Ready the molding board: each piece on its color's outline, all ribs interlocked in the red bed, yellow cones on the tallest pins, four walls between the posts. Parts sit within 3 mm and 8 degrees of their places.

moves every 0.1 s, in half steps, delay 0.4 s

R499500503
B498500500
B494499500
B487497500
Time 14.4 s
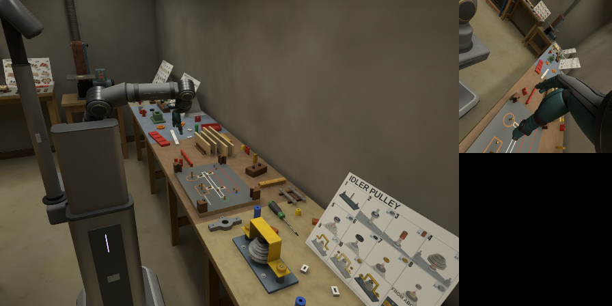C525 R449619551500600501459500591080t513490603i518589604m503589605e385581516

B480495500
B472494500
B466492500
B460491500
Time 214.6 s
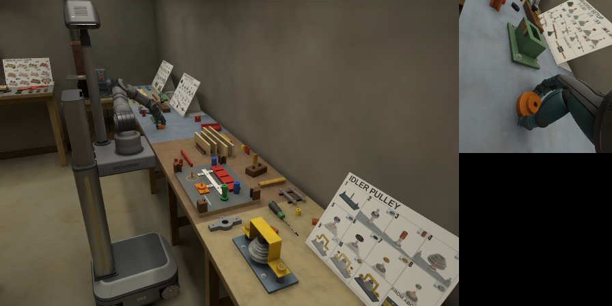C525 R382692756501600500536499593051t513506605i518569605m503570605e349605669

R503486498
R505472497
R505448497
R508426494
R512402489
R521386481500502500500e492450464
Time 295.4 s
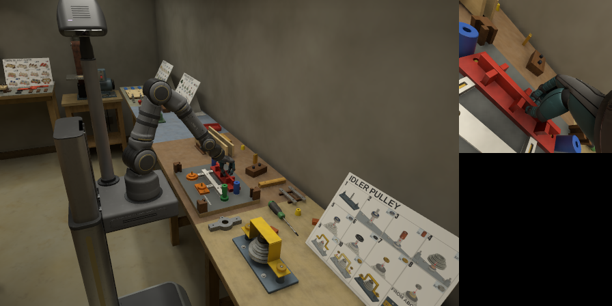C525 R500680565499600501589501545005t512529604i518546605m503546605e435573526

Rt500498500i500502499m500503500
Rt500497500i500503500m500503500
Rt500492500i500509500m500510500
Rt500494500
Rt500497500
Ri500503500
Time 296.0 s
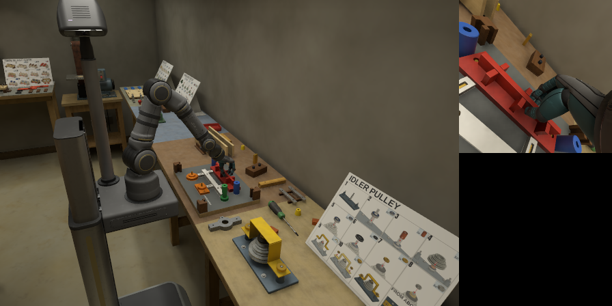C525 R500680565499600501589501545009t512526604i518548606m503548606e435573526

hold
hold
R502494499
R502486499
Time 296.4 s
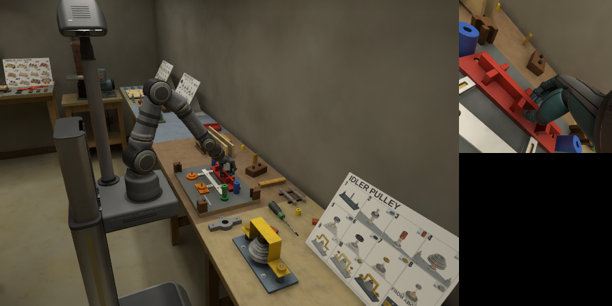C525 R500680565499600501589501545024t512520604i518557606m503557606e435573526

R500474500
R500460500
R500454500
R502452499
R501460497
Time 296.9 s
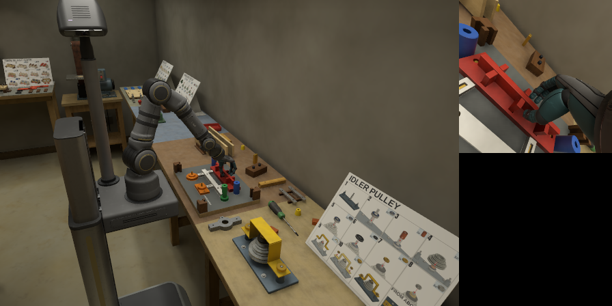C525 R500679565499600501589501545024t512521604i518558606m503558606e435573526

hold
R502488499
hold
hold
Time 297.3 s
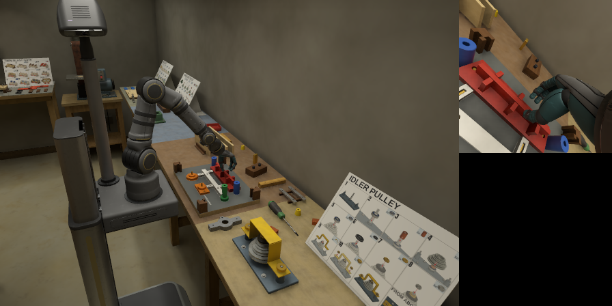C525 R500672565499600501589500545024t512521604i518558606m503558606e430572524

hold
R508484494500504500500i500501500
R517468489500508500500t501499501m500501500
R534454475500512500500
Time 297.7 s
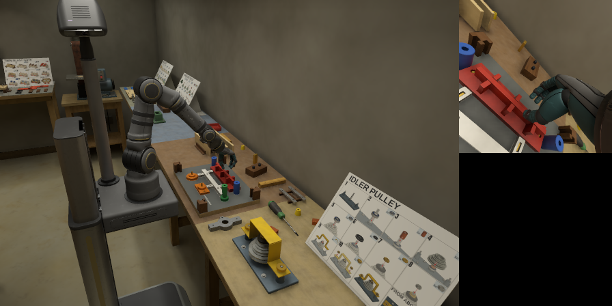C525 R500670565499600501589501545024t512521604i518558606m503558606e428571523

R553452461500514500500t500498500i500502500m500502500
R575462444500516500500t500499500
R592476430498516501500e530510519
R602488423497518499500t500499500i500501500m500501500
R606496421499518498500t500498500i500502500m500502500
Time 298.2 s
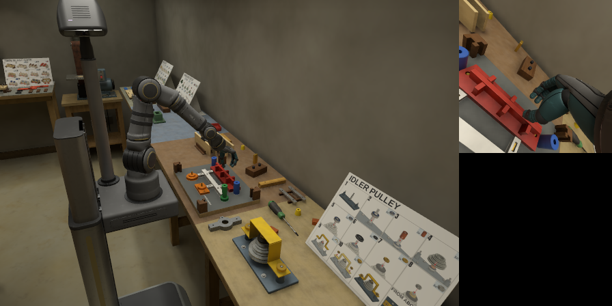C525 R501668564499600501590501543026t512520605i518558606m503558606e426571522

R606498421499518498500
R606500421499518498500
R606500421499518498500t500498500m500501500
R606500421501520497500i500501500m500501500
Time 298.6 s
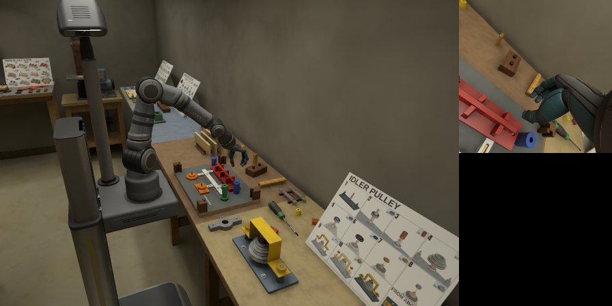C525 R514662554499600500594501534029t513519605i518560606m503560606e430571523

R604500419502520499500t500498500m500501500
R603500417501520497500i500502500m500501500
R605500416499518498500t500498500m500502500
R605500416499518498500
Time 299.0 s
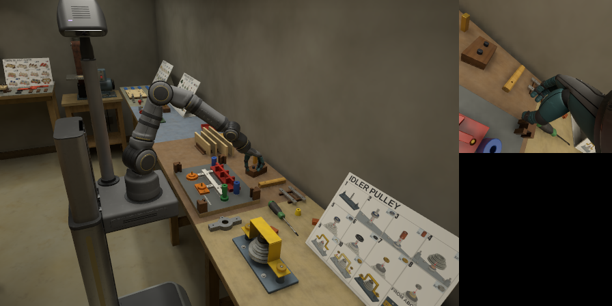C525 R529662544499600500596501526032t512517605i518562606m503562606e440575527

R604502419499518498500t500498500i500502500
R601504421499518498500m500501500
R592514430499518498500t500498500m500502500
R581524437499516498500
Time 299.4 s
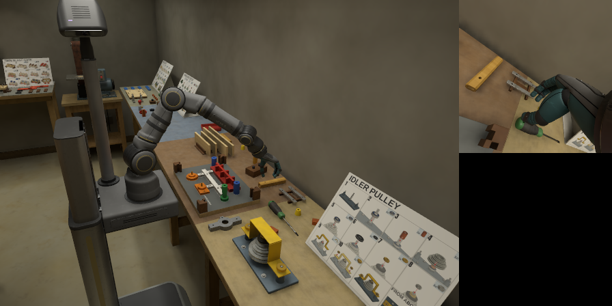C525 R547662530499600500599501515035t512515605i518564606m503563606e451582528

R565538450501512497500
R549550462
R537560472
R525566480
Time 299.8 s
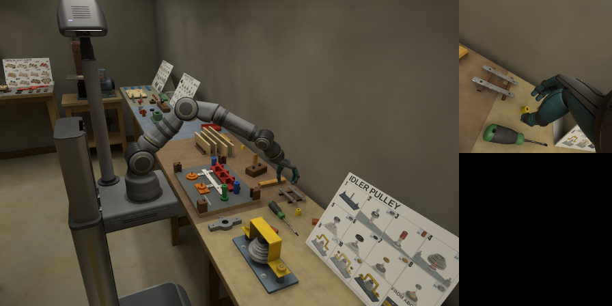C525 R561662519499600499600501506038t512514605i518565606m503565606e464592526

R520568486
R515566490
R513556494500500500500
R508542494
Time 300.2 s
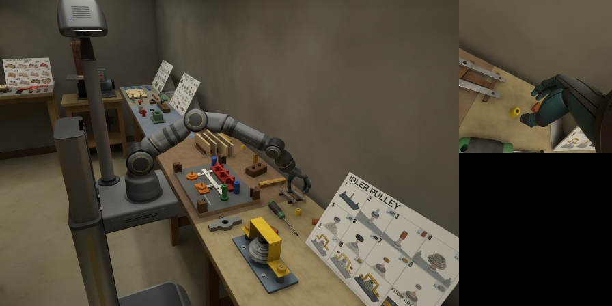C525 R572669511500600500600500500040t512513605i518565606m503566606e472601523

R505526497
hold
hold
hold
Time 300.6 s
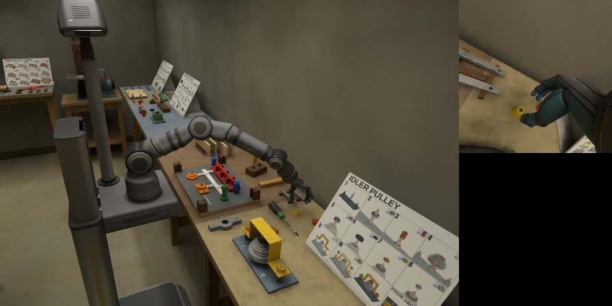C525 R575679509500600500600500500040t512513605i518565606m503566606e476608521

R500500500
hold
R500500500
R500508500
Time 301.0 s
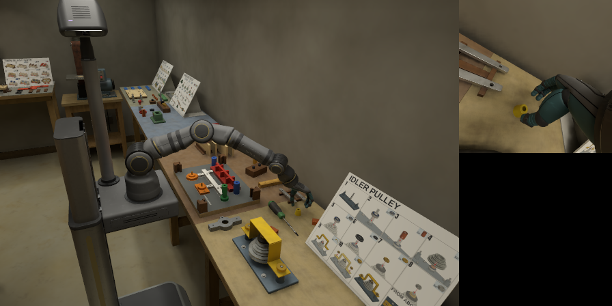C525 R575683508500600500600500500040t512513605i518565606m503566606e477610520

R497516499
R497526499e505512507
R497530499
R500530500
R500528500
R500526500
R500524500
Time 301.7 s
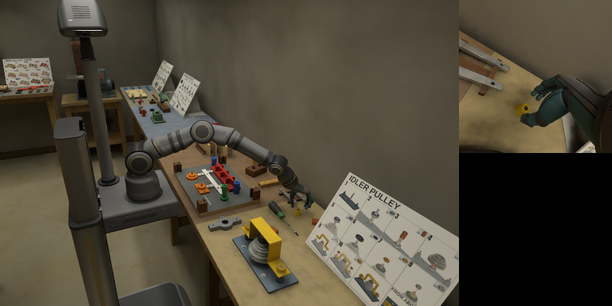C525 R575685508500600500600500500040t512513605i518565606m503566606e477611520

R500516500
hold
hold
Rt501504500i500496500m500496500
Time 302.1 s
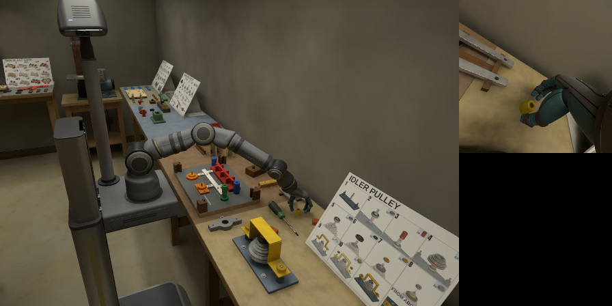C525 R575689508500600500600500500040t512513605i518565606m503566606e478613521

R500500500t501506500i500494500m500494500
hold
Rt500505500i500494500m500494500
Rt500505500i500494500m500494500
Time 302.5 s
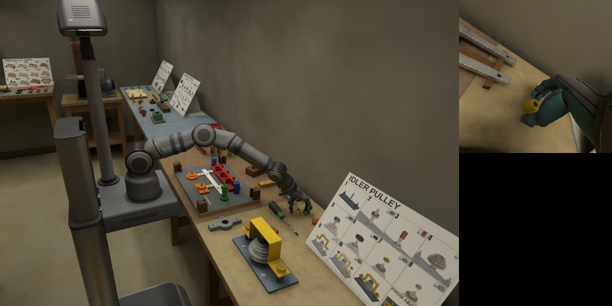C525 R575692508500600500600500500040t512513605i518565606m503566606e479614520

Rt500505500i500494500m500494500
Rt500505500i500494500m500494500
Rt500505500i500494500m500494500
Rt500500499i500498499m500493499
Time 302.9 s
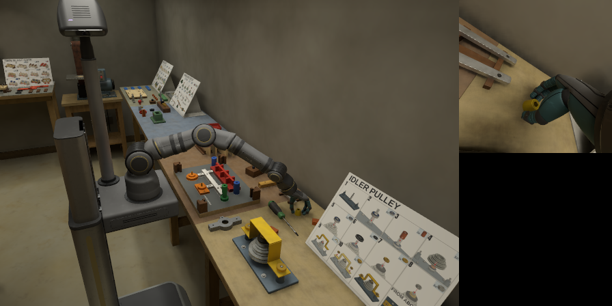C525 R575692508500600500600500500029t513518605i518559606m503560606e479614520

Rt500504499i499497499m501498499
Rt500509497i499495498m501498498
Rt500509498i499497499m501500499
Rt500507499m500499499
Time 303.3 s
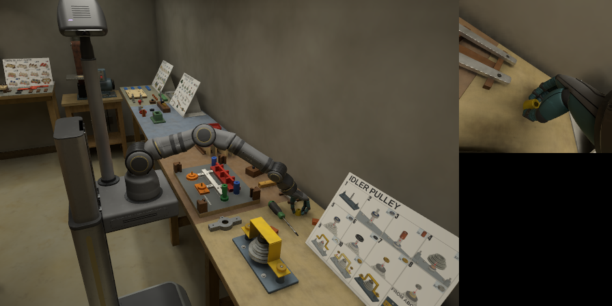C525 R575692508500600500600500500019t513522605i518553606m503554606e479614520

Rm500498499
Rt501505499i500497499
hold
Re499496488
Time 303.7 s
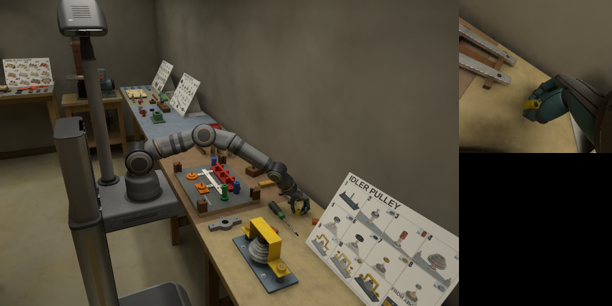C525 R575692508500600500600500500018t513522604i518552605m504553606e479614520

R500500500e500490476
Re500488464
Re500488461
Re500490461
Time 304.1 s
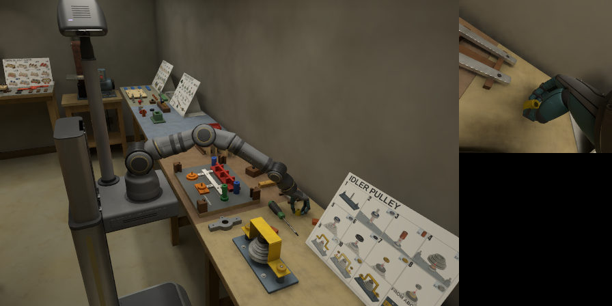C525 R575692508500600500600500500018t513522605i518552605m503554605e479614520

Re498492462
R500492500
R500482500e494486477
R500462500
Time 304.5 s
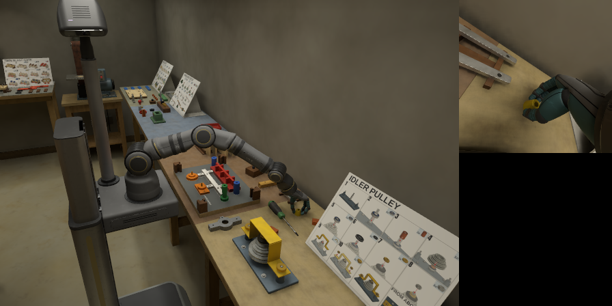C525 R575692508500600499600500500018t513522604i518552605m503554605e479613516

R497442499
R497418499
R496398501
R491382504
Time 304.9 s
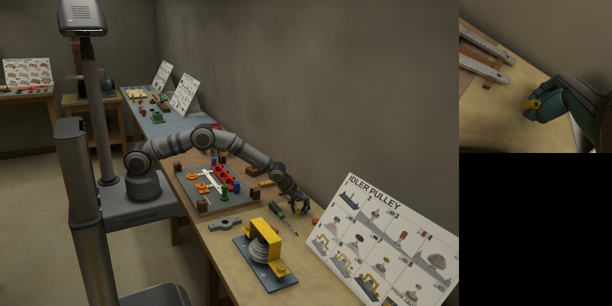C525 R575691508500600499600500500018t513522604i518552605m503554605e478611511

R482374510
R463384520500506500500
R436406534500514500500
R412438548500524500500t499506498
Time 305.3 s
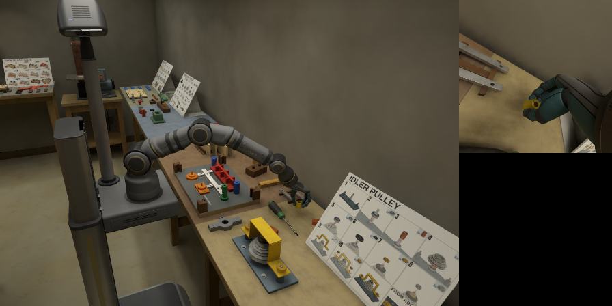C525 R575680508500600500600500500018t513522604i518552605m503554605e476606511

R394466558500530500500t499507498i500496499
R385486562501530502500m500497499
R381496564499530503500t500507499
R379500564499530503500
